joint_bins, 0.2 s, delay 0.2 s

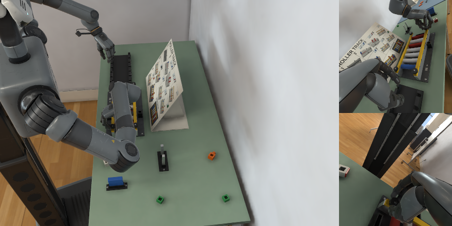R joints 40 31 -65 113 85 -89 -79, 310 19 856, 1 -1 -100, -93 36 -1, 16, tips 17 31 123, 25 63 124, 6 64 124, -14 43 56. L joints 47 113 -75 114 146 -41 -79, 409 417 953, 1 -1 -100, -50 86 -1, 14, tips 17 -25 124, 25 -67 125, 6 -44 75, -13 -41 66. Torso joints 716. Base. Camera 169 -945 1932, 29 63 -72, 91 -41 1

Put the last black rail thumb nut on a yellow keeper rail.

92 138 133 153 65 158 210 4 128 129 128 128 129 128 128 128 128 128 128 128 128 128 128 128 128 128 129 38 128 128 128 128 128 128 128 128 128 128 128 128 127 128 128 128
